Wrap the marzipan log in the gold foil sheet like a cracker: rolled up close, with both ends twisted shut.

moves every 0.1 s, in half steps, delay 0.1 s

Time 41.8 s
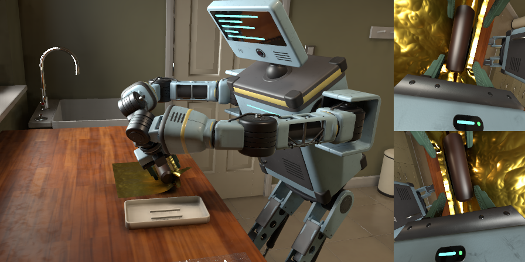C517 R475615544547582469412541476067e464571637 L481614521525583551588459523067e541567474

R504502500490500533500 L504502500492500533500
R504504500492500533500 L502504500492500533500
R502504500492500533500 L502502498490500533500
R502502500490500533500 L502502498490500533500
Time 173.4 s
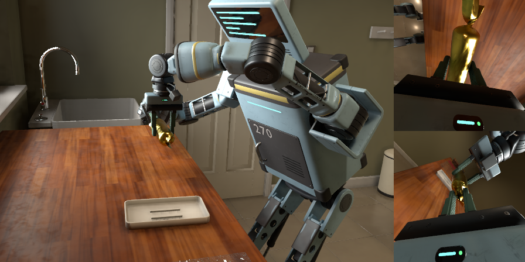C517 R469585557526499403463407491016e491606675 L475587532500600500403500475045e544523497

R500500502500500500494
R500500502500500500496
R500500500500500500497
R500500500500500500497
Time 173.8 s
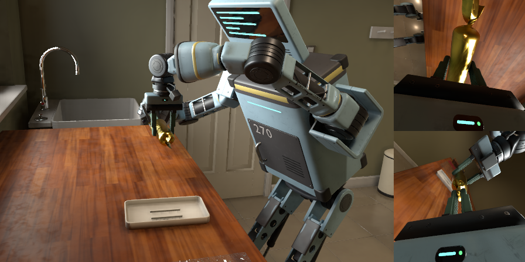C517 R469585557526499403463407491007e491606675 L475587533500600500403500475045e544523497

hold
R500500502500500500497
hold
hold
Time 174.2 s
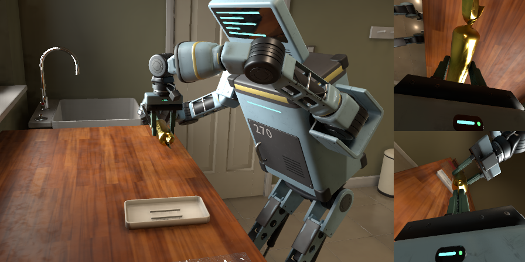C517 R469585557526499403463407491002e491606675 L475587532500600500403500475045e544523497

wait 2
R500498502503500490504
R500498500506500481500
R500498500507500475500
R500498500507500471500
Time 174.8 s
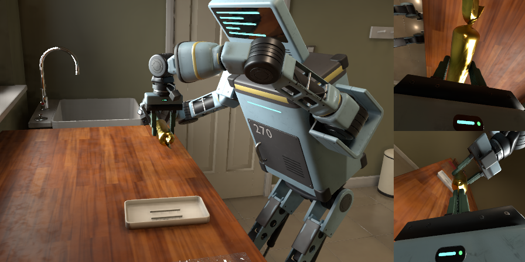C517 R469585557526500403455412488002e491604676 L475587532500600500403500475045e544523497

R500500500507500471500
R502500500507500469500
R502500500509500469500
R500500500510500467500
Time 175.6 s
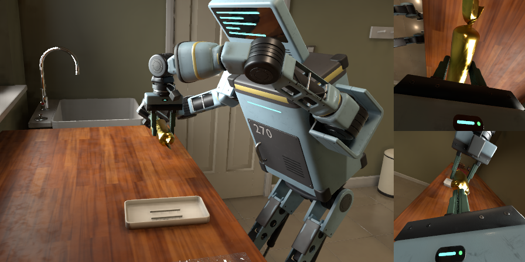C517 R469585556526500403419446478002e489599677 L475587532500600500403500475045e544523497

R498500500510500463500
R500500500510500463500
R500500500510500463500
R500502500510500463500
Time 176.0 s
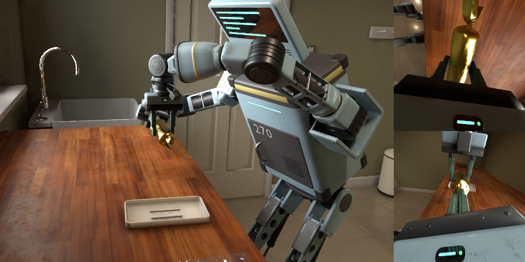C517 R469585556526500403407473475002e488597678 L475587532500600500403500475045e544523497

R498500500510500463500
R498500500510500463500e495480506
R500500500510500463500
R500500500510500463500
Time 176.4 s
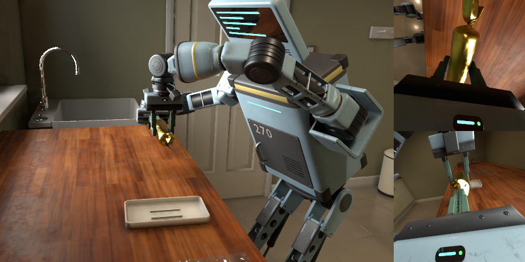C517 R469585555526500403403502474002e487593678 L475587532500600500403500475045e544523497

R500500500510500463500
R500498502510500463500
R500498502510500463500
R500500500510502465500
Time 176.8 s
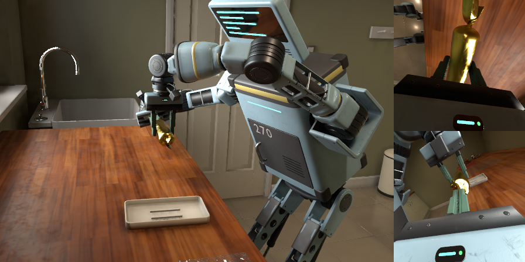C517 R469585555526500403408531475002e486591678 L475587532500600500403500475045e544523497

R500500500510502465500
R500500500510500467500
R500500500509500469500
R498498500507500469500
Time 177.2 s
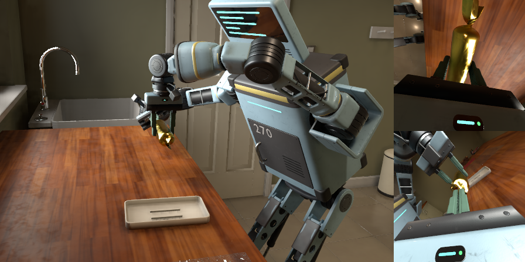C517 R469585555526500403419555479002e486589679 L475587532500600500403500475045e544523497

R500500500507500471500
R500500500507500473500
R500500502507500473500
R500500502507500477500
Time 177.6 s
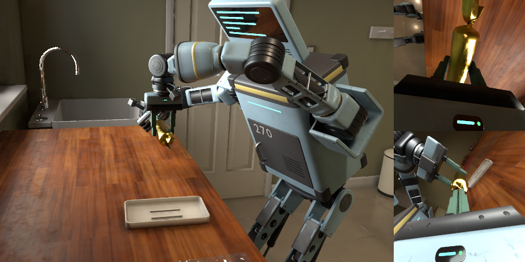C517 R469585555526500403434573482002e486588679 L475587532500600500403500475045e544523497

R500500502503500486500
hold
hold
R498500500503500490500
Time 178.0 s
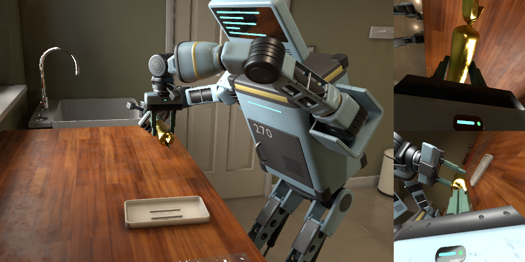C517 R469585555526500403441579484002e485588679 L475587532500600500403500475045e544523497

R498500500506500481500
R500498500507502475500
R500500500507502473500
R498500502509500471500
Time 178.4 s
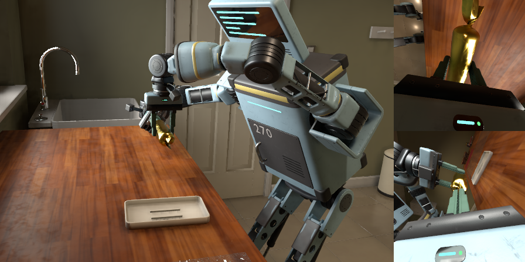C517 R469585554526500403454588488002e485587679 L475587532500600500403500474045e544523497

R498500502509500471500
R498500500509500469500
R500498500508500467500
R500500500508500467500
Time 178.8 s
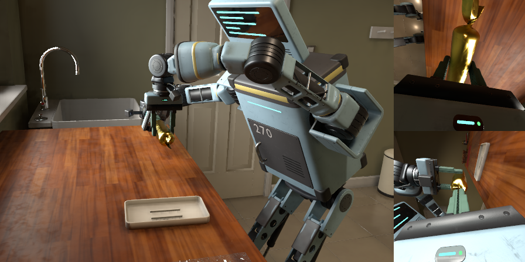C517 R469585554526501404476597494002e485585679 L475587532500600500403500474045e544523497

R500500500510502465500
R500500500510502465500
R500500500510500465500
R498500500510500463500
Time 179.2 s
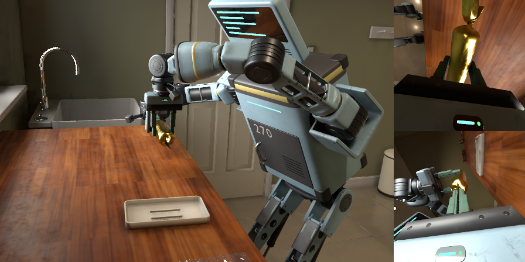C517 R469585554526500403502600501002e484584679 L475587532500600500403500475045e544523497

R498500500510500463500
R500502500510500463500
R500502500510500463500
R502502500510500463500
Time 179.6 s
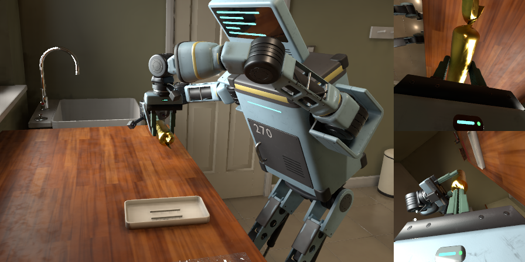C517 R469586554526500403530595508002e484583679 L475588532500600500403500475045e544523497

R500500500510500463500
R500500502510500463500
R502500502512500463500
R502498500512500463500e498484502
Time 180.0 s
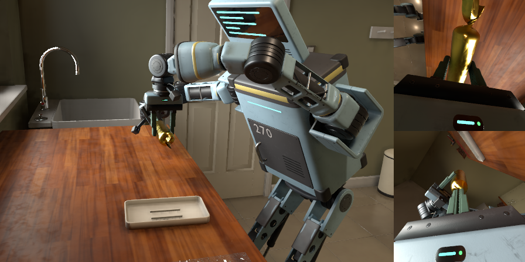C517 R469586554526500404556582515002e483581679 L475588532500600500403500475045e544523497

R500498500510500463500
R498500502510500463500
R498500502510500465500
R500498500510500467500
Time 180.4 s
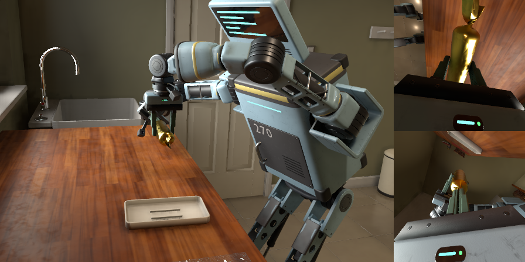C517 R469586554526501404576561521002e483579679 L475588532500600500403500475045e544523497

R500498500508500467500
R500500500507500469500
R500500500509500469500
R500498500509500471500
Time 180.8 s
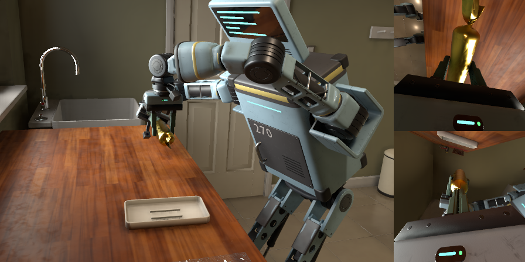C517 R469586553527500404589539525002e483578678 L475588532500600500403500475045e544523497

R502500500507500471500
R502500500507500473500
R500502500507500477500
R500502500503500486500
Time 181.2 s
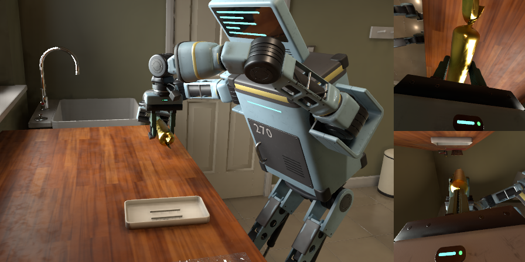C517 R470586553527500404595518526002e482577678 L475587532500600500403500475045e544523497

R500500500
hold
hold
hold
R500500500503500490500
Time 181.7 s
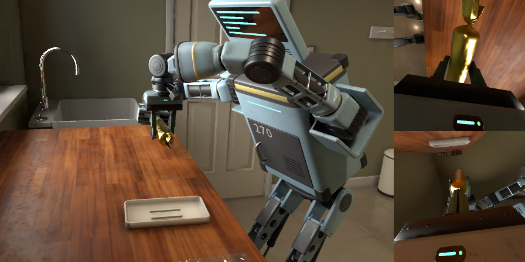C517 R470586553527500404595514526002e482577678 L475588532500600500403500475045e544523497

R500498500506500479500
R500498500507500473500
R500500500509500473500
R500500500509500471500
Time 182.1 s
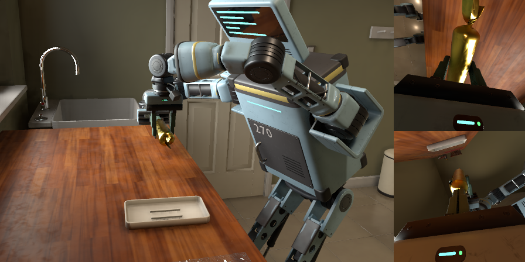C517 R470586553527500404596495527002e482577678 L475587532500600500403500475045e544523497

R500500500507500469500
R500500500508500467500
R500500500510500467500
R500500500510500465500
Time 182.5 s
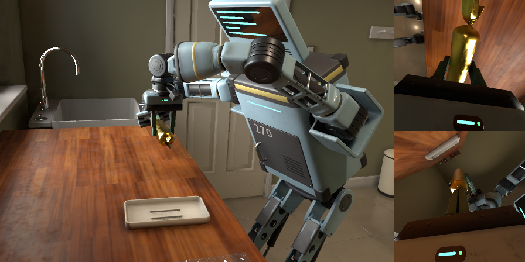C517 R470586553527500404592469525002e482576678 L475587532500600500403500475045e544523497

R500500500510500465500
R500500500510500465500
R502500500510500463500
R502500500510500463500
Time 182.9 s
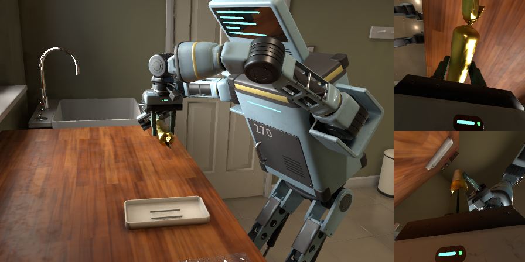C517 R470585553527500404579443522002e482575678 L475588532500600500403500475045e544523497

R500500500510500463500
R500500500510500463500
R500502500510500463500 L500498498500498500500
R500500500510500465500e498488500
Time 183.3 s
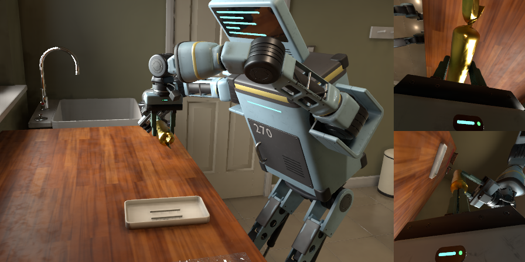C517 R470586553526500404560422517002e481574678 L475588532500600500403500475045e544523497

R500500500510500465500
R500500502510500465500 L500498500
R500500502510500465500
R500498500510500467500
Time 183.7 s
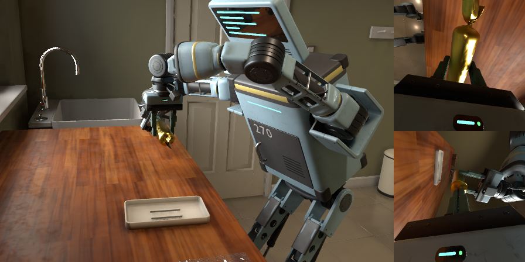C517 R470585553526500403537408510002e481572678 L475588532500600500403500474045e544523497

R500500500507500469500
R500502500507500469500
R500502500507500471500
R500500500507500473500
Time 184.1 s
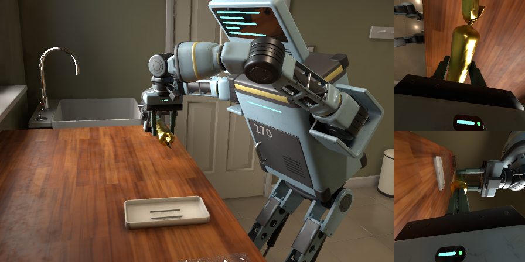C517 R470586553526499403515401505002e481571677 L475588532500600500403500474045e544523497

R500498500507500477500
R502500500505500487500
R502500500
hold
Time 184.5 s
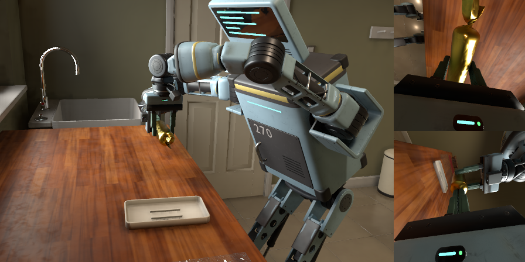C517 R470585552526500403504400501002e481570677 L475588532500600500403500474045e544523497

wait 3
R500500502500500498540
R500500502500500498540
R500500500500500500540
R500500500500500500538
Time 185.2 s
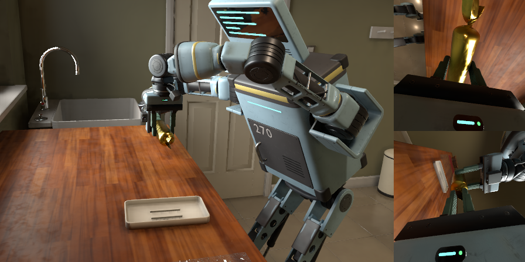C517 R470585553526500403503400501029e481570677 L475587532500600500403500474045e544523497

hold
R500500500
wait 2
R500500502
R497498510
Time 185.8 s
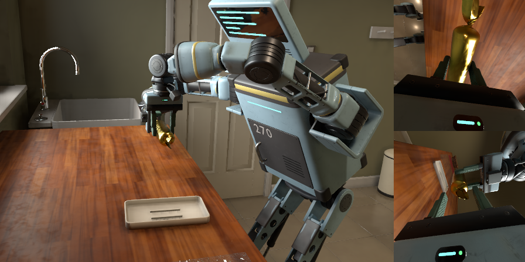C517 R470585553526500403503400501060e481570677 L475587532500600500403500474045e544523497

R494498519
R491500529
R490502535
R490502539
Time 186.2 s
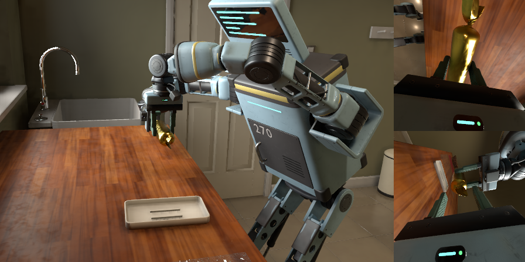C517 R468585558526500403503400501060e484570681 L475588532500600500403500474045e544523497

R489502543
R489502545
R489502545
R487500545
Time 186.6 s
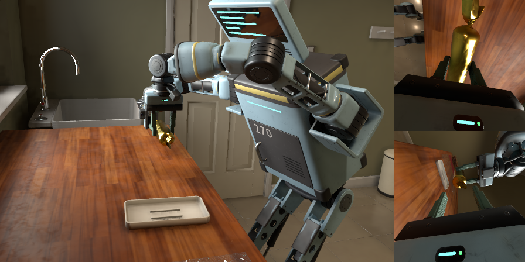C517 R466586567526500403503400501060e489569687 L475588532500600500403500474045e544523497

R489500545
R490500541
R490500537
R491498527
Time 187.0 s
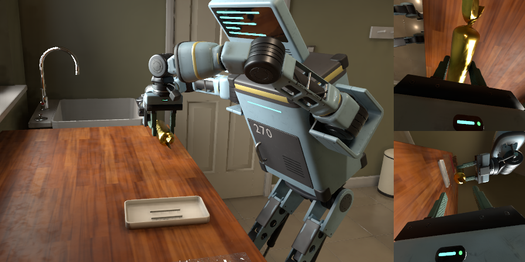C517 R464586577526500403503400501060e494568691 L475588532500600500403500474045e544523497

R494498519
R497498512
hold
hold
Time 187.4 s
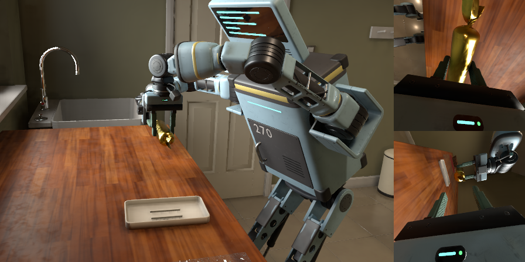C517 R463585580526500403503400501060e495568692 L475588532500600500403500474045e544523497

hold
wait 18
L498506500
L496514500
L496522498
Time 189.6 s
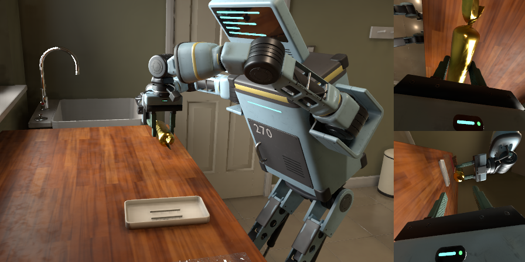C517 R463585580526500403503400501060e495568692 L475589532500600500403500474045e543524497

L494526495
L494534495
L494538497
L494538499
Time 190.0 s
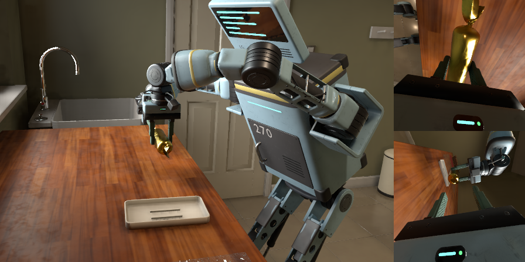C517 R463585580526500403503400501060e495568692 L473597531500600500403500474045e542528497

L494538499
L494542499
L492542497
L494540499
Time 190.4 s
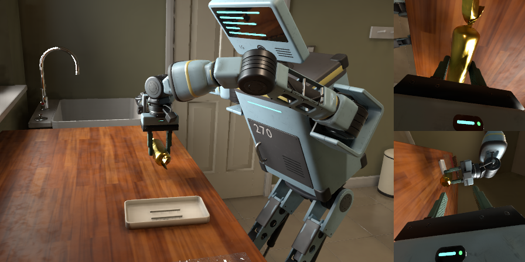C517 R463585580526500403503400501060e495568692 L472606531500600500403500474045e539532497

L494536499
L496534500
L494532501
L494526501
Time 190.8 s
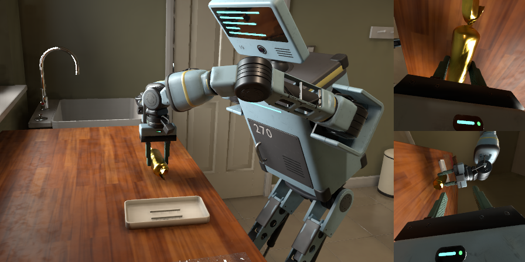C517 R463585580526500403503400501060e495568692 L471614531500600500403500474045e537537497

L494518499
hold
hold
hold
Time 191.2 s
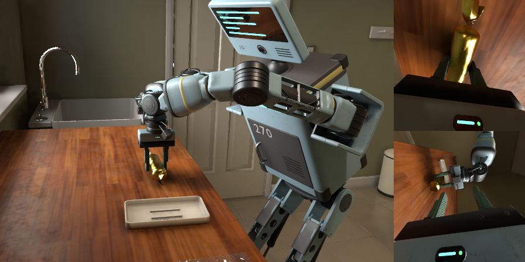C517 R462585580526500403503400501060e495568692 L470616531500600500403500474045e536539498

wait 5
L500500500
hold
L500502500
L500502500
L500502500
